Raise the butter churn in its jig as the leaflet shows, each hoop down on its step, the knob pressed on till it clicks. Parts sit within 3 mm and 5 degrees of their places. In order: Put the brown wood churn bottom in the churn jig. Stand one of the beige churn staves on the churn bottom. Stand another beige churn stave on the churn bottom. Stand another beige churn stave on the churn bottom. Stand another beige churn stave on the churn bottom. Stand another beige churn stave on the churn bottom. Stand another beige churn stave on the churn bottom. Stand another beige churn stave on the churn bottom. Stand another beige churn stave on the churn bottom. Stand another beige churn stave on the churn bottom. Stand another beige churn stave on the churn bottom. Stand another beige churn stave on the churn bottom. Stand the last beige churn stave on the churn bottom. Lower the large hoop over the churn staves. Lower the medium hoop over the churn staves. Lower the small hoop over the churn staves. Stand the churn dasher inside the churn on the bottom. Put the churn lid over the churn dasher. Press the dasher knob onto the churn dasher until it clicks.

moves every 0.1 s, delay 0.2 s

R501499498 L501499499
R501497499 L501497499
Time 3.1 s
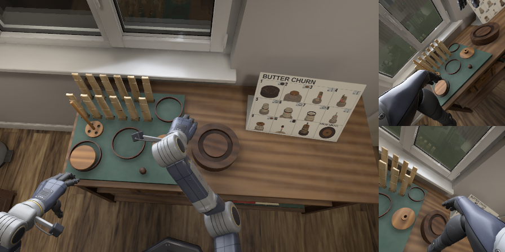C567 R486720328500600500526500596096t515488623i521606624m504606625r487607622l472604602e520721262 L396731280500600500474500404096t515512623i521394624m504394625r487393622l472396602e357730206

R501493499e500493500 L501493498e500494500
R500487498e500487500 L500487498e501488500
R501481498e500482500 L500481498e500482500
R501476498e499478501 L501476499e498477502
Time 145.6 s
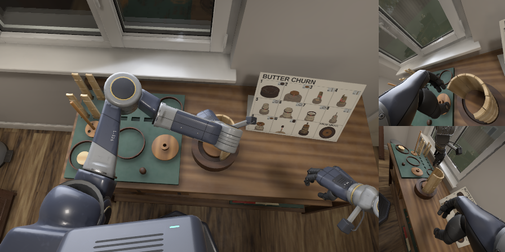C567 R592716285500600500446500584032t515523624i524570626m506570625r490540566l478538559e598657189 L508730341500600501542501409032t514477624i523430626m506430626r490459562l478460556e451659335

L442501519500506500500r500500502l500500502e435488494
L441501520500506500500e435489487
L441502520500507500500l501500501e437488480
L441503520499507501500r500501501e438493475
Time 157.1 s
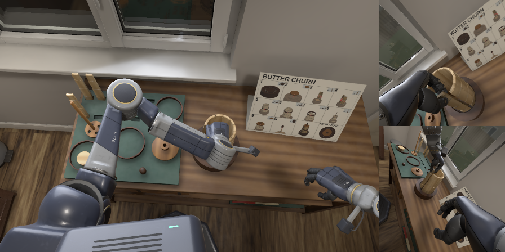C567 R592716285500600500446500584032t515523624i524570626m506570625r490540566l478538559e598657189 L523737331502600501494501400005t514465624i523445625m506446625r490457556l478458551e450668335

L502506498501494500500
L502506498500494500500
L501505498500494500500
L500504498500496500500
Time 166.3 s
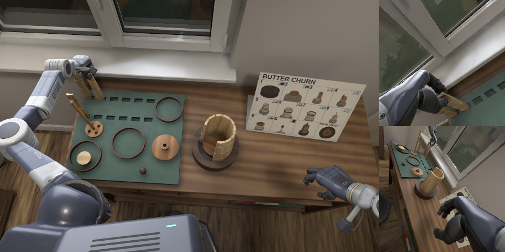C567 R591715285500600500446500584032t515523624i524570626m506570625r490540566l478538559e598657189 L389750410500600500494500400005t515465624i523446626m505446625r490459557l479459552e377677310

L511456491500502500500e492471492
L526468480500503500500e491471489
L542484470500505500500e491476486
L549494465500506500500e494482490
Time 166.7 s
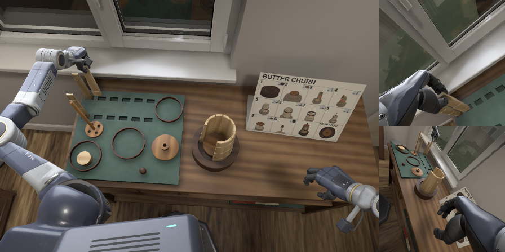C567 R591716285500600500446500584032t515523624i524570626m506570625r490540566l478538559e598657189 L391733409500600500493500400005t515465624i523446626m505446625r490458556l478458551e374667307

L550498464500506500500e497484493
L550499464499506499500e499483495
L551500464499507499500e502487500
L551500463499507500500e504492504
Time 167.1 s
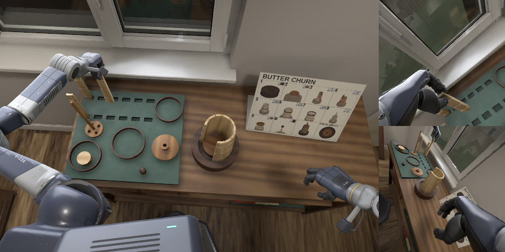C567 R592716285500600500446500584032t515523624i524570626m506570625r490540566l478538559e598657189 L411729395499600501485501401005t515465624i523446626m505446625r490458556l478458551e371658302

L552500463500507500500e506493507
L551500464500506499500e508495510
L550501463499506499500
L550500463499506500500
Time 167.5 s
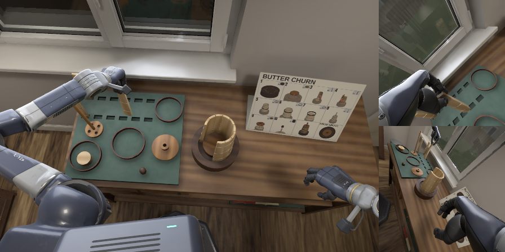C567 R592715285500600500446500584032t515523624i524570626m506570625r490540566l478538559e598657189 L433729379499600501475500403005t515465624i523446626m505446625r490458556l478458551e372653302

L551500464500507500500e516506522
L551500465500507500500e521506526
L550501464500506500500e524508528
L550501463500506500500e529509530
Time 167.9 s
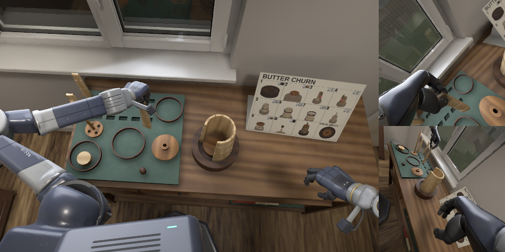C567 R592715285500600500446500584032t515523624i524570626m506570625r490540566l478538559e598657189 L456730364500600500466500406005t515465624i523446626m505446625r490458556l478458551e377654309

L550500464499507500500e536509531
L550500464499507500500e542510531
L550501464500506499500e548511529
L549501464500506499500e553511526
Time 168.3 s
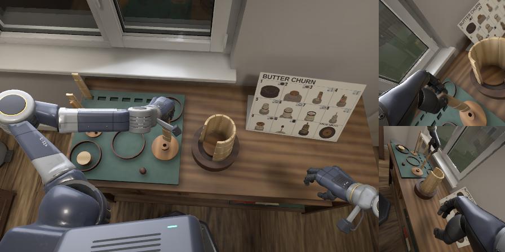C567 R592716285500600500446500584032t515523624i524570626m506570625r490540566l478538559e598657189 L478730348499600500457500410005t515465624i523446626m505446625r490458556l478458551e390658322

L549501465500507500500e558509522
L547501471500506500500e556508517
L543503478500505500500e550510511
L531504495e532506506
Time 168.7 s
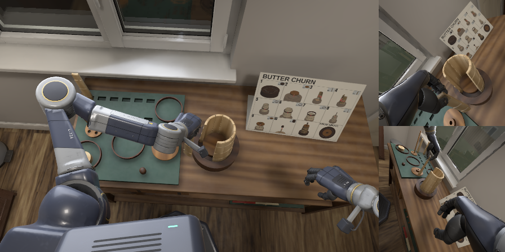C567 R592716285500600500446500584032t515523624i524570626m506570625r490540566l478538559e598657189 L503731331500600500447500415005t515465624i523446626m505446625r490458556l478458551e418663335

L518505509e515503502
L506503511
L500500504
hold
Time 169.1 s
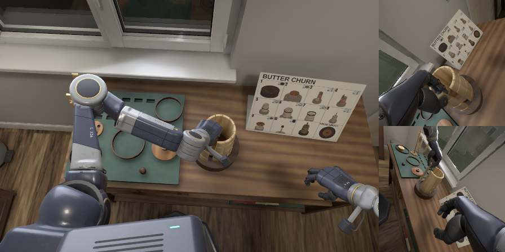C567 R592716285500600500446500584032t515523624i524570626m506570625r490540566l478538559e598657189 L515733330499600500445500417005t515465624i523446626m505446625r490458556l478458551e428665337

hold
hold
hold
hold
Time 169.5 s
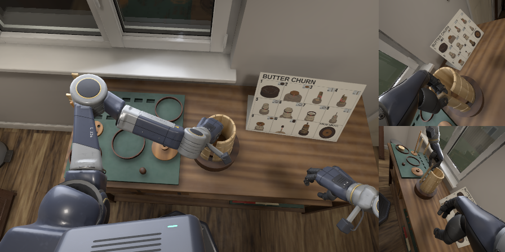C567 R592716285500600500446500584032t515523624i524570626m506570625r490540566l478538559e598657189 L515733331500600500445500417005t515465624i523446626m505446625r490458556l478458551e428665337

hold
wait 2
L498500499
L497500499
hold
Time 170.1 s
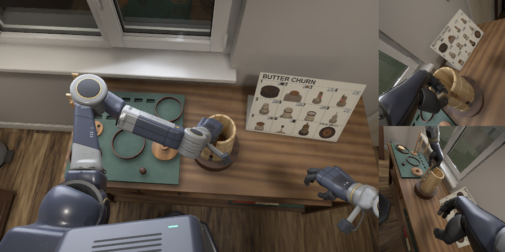C567 R592716285500600500446500584032t515523624i524570626m506570625r490540566l478538559e598657189 L515733331500600500445500417005t515465624i523446626m505446625r490458556l478458551e428665337

hold
hold
L501503502500499499500
L503507503500498499500
L504508503500498499500
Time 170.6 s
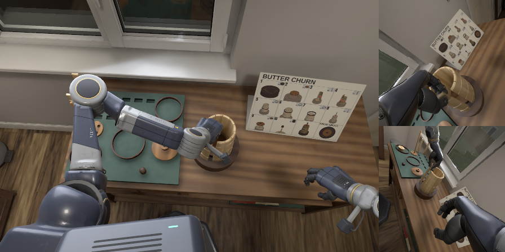C567 R592716285500600500446500584032t515523624i524570626m506570625r490540566l478538559e598657189 L515733331500600500445500417005t515465624i523446626m505446625r490458556l478458551e427665337

L503507502501497499500
L501507501501497499500
L501506500501497499500
L501506499501496499500
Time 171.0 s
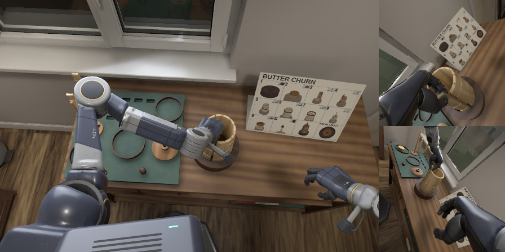C567 R592716285500600500446500584032t515523624i524570626m506570625r490540566l478538559e598657189 L517736333501600501447501415005t515465624i523446626m505446625r490458556l478458551e429668337

L501506498501494500500
L500506497500493500500
L500505497500494500500
L500504498500496500500e507502500
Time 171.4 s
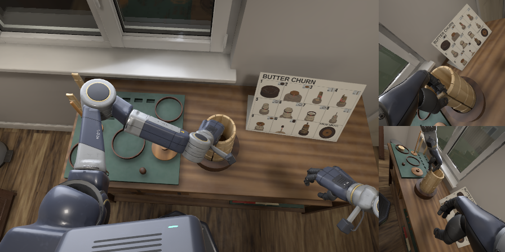C567 R592716285500600500446500584032t515523624i524570626m506570625r490540566l478538559e598657189 L518739333502600502453502412005t515465624i523446626m505446625r490458556l478458551e432671337

L499504498e505499500
L498503499e501500500
hold
hold
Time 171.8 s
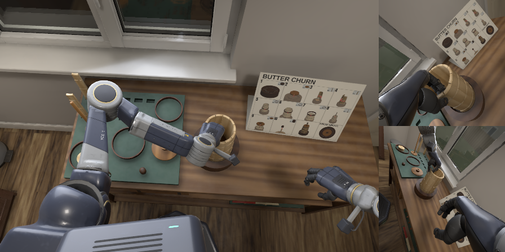C567 R592716285500600500446500584032t515523624i524570626m506570625r490540566l478538559e598657189 L518742332502600502459502409005t515465624i523446626m505446625r490458556l478458551e435673337

hold
L498500500t501482494i499510496m500508496r500499500
Lt500494499i500504499m500503499r500499500
Lt500501500i500499500m500499500r500501500
L499498499t500502500i499498500m500498500r500501500
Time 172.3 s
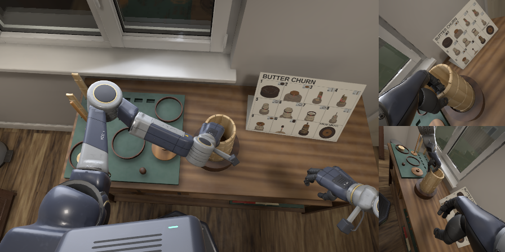C567 R592716285500600500446500584032t515523624i524570626m506570625r490540566l478538559e598657189 L518742332502600502459502409005t515465624i523446626m505446625r490458556l478458551e435673337

L498489499t500503500i499496500m500496500
L497478499t500503500i500496500m500496500
L491472502t500510500i500486500m500488500r500501502l500502504
L482473506500499500500t501508499i500488499m500488499r500501506l500501503e479482501
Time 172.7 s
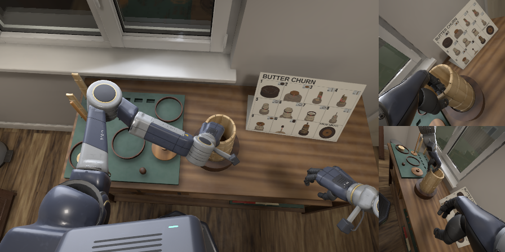C567 R592716285500600500446500584032t515523624i524570626m506570625r490540566l478538559e598657189 L518740332502600502459502409010t514468625i523443626m505443626r490458556l478458551e435672337

L464483514500497500500i500491499r500501505l501502506e460484498
L448494521500496500500m501496500l500500503e444490492
L441499524500496500500i501499500r499499504l500500503e438494485
L440500524499496500500l500500502e438493479
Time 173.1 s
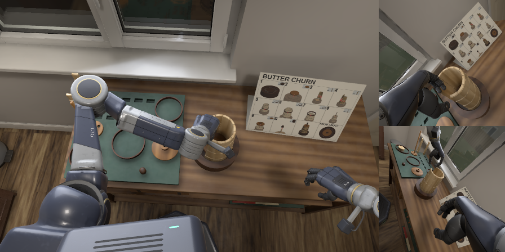C567 R592716285500600500446500584032t515523624i524570626m506570625r490540566l478538559e598657189 L510730335502600502461502408030t515476624i523431625m505431625r490459560l478459554e425665336

L441499523499496500500t500500501e442490473
L442500522500496500500r500500502e446491468
L442501522500496501500l500500501e449493464
L442500523500496501500e456490462
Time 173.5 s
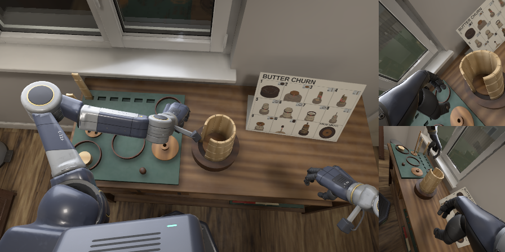C567 R592715285500600500446500584032t515523624i524570626m506570625r490540566l478538559e598656189 L485729346502600501466502406032t515477624i524430625m506430625r490459564l478460558e397661327

L441501524500495500500r500501501l500501501e461489460
L441501524500495500500e468490461
L441500524500496500500e476489464
L442499524500496500500l501500500e482487468
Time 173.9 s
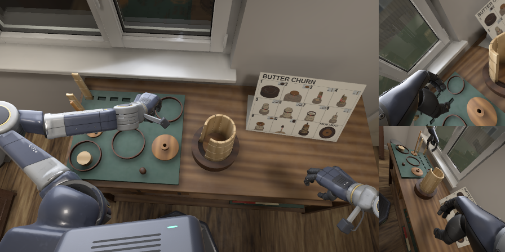C567 R592716285500600500446500584032t515523624i524570626m506570625r490540566l478538559e598657189 L459730356501600501473501404032t515477625i524430625m506430625r490459565l478460559e377658311

L442499524500496500500
L442499524500496501500
L442500524500495501500e492495482
L443500524500495500500e494497486
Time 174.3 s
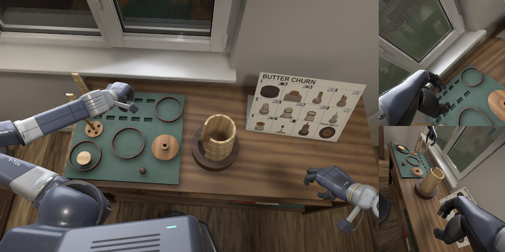C567 R592716285500600500446500584032t515523624i524570626m506570625r490540566l478538559e598657189 L431730368501600501479501402032t515477625i524430625m506430625r490460566l479461559e367652293

L443499524500496500500e495504490
L442499524500496501500e495511493
L441502521500496501500e495516494
L441505516500496500500e495520494
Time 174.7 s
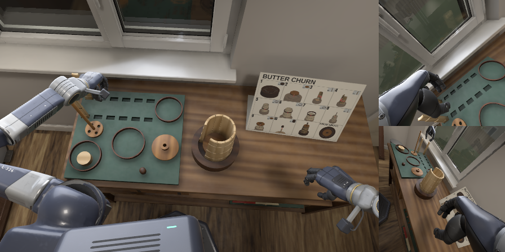C567 R592716285500600500446500584032t515523624i524570626m506570625r490540566l478538559e598657189 L409730378501600500485500401032t515477625i524430625m506430625r490460566l479461559e365652289

L442509509500496500500e495523493
L446513503500497501500e496522492
L462516500501498501500e498518497
L479516499
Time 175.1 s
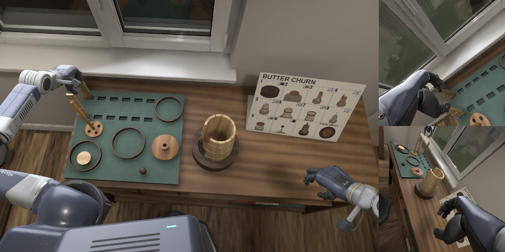C567 R592715285500600500446500584032t515523624i524570626m506570625r490540566l478538559e598657189 L383733386501600500492500400032t515477625i524430625m506430625r490460566l479461559e363661286

L492510499500499501500
hold
L501499499
hold
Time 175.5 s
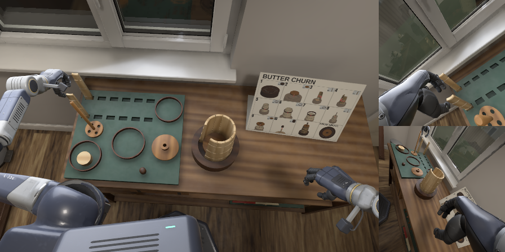C567 R591715285500600500446500584032t515523624i524570626m506570625r490540566l478538559e598657189 L372739386500600500494500400032t515477625i524430625m506430625r490460566l479461559e362667285

hold
hold
hold
hold
hold
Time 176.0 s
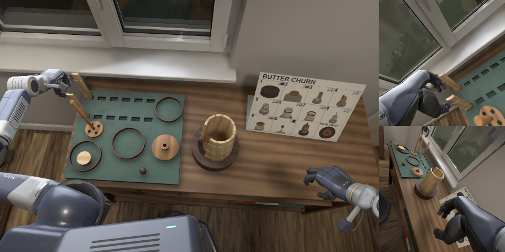C567 R591715285500600500446500584032t515523624i524570626m506570625r490540566l478538559e598657189 L372739386500600500494500400032t515477625i524430625m506430625r490460566l479461559e362667285

L502499499
hold
L501499499
hold
hold
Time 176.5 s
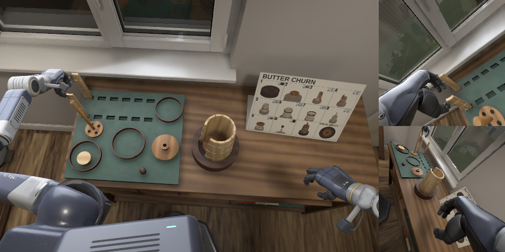C567 R591715285500600500446500584032t515523624i524570626m506570625r490540566l478538559e598657189 L372739386499600500494500400032t515477625i524430625m506430625r490460566l479461559e362667285

L500508499
L500517500
L500523500501500499500
L500523500
L499521499
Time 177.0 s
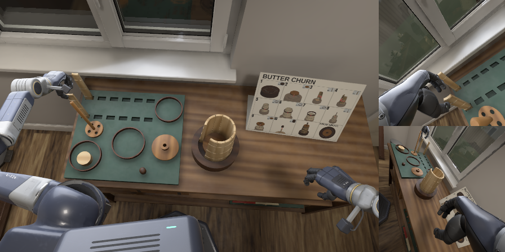C567 R592715285500600500446500584032t515523624i524570626m506570625r490540566l478538559e598657189 L372744386500600500494500400032t515477625i524430625m506430625r490460566l479461559e363669286

L500517499e502507503
L500509499e502503505
hold
hold
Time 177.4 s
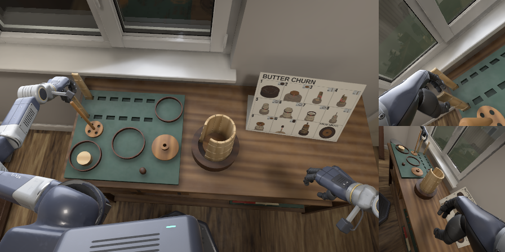C567 R591715285500600500446500584032t515523624i524570626m506570625r490540566l478538559e598657189 L372753386500600500494500400032t515477625i524430625m506430625r490460566l479461559e364675287

hold
Lt500495500i500504500m500504500
Lt500494500i500505500m500505500
Lt500494500i500505500m500505500
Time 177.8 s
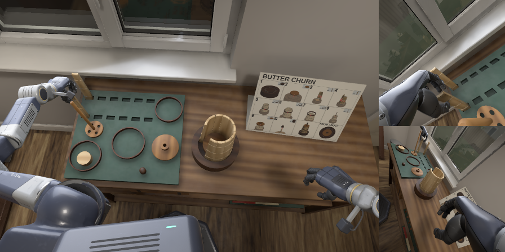C567 R591716285500600500446500584032t515523624i524570626m506570625r490540566l478538559e598657189 L372753387500600501494501400032t515477625i524430625m506430625r490460566l479461559e364675287

Lt500494500i500505500m500505500
Lt500495500i500505500m500505500
Lt500495500i500505500m500505500
Lt500495500i500505500m500505500
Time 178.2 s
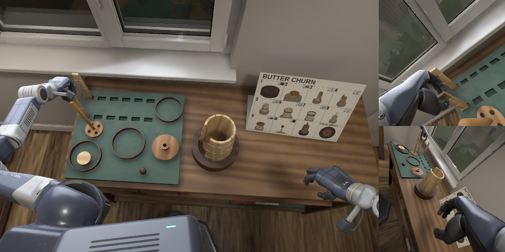C567 R591715285500600500446500584032t515523624i524570626m506570625r490540566l478538559e598657189 L372753387500600501494501400018t515469625i524436626m506436625r490460566l479461559e364675287

Lt500494500i500505500m500505500
Lt500494500i500506500m500505500
Lt500499500i500501500m500506500
Lt500490497i499504498m500504498r500500499
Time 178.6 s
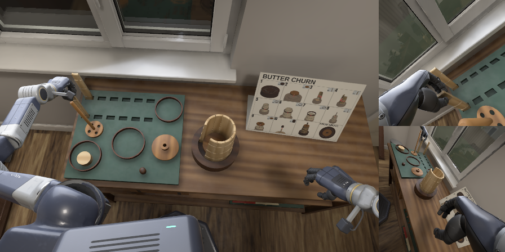C567 R591715285500600500446500584032t515523624i524570626m506570625r490540566l478538559e598657189 L372753387500600501494501400008t515465625i524442626m506442626r490460566l479461559e364675287

Lt501481492i498508496m499507495r500500497l500500498
Lt503474489i498511496m499509494
Li498511496r500500497l501500497
Li498512496m500511495r500500497
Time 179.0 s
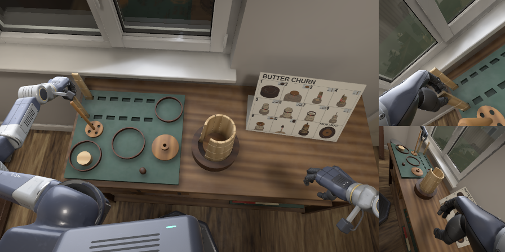C567 R591715285500600500446500584032t515523624i524570626m506570625r490540566l478538559e598657189 L372753386500600501494501400005t515463625i524443625m506443625r490460564l479461558e364675287

Ll501499498
Lr500500497l500499498
hold
Lr500499497l500500498
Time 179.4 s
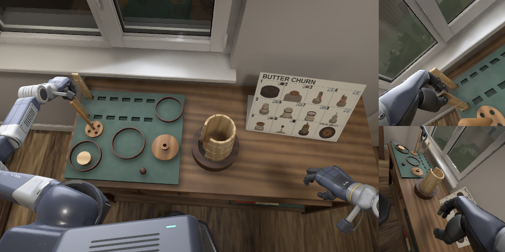C567 R591715285500600500446500584032t515523624i524570626m506570625r490540566l478538559e598657189 L372753387500600501494501400005t515463624i525443626m507443625r490460561l479460555e364675287

hold
Lm498512494r500499497l500499498
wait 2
L500491498r500499499l500499499
L500483498
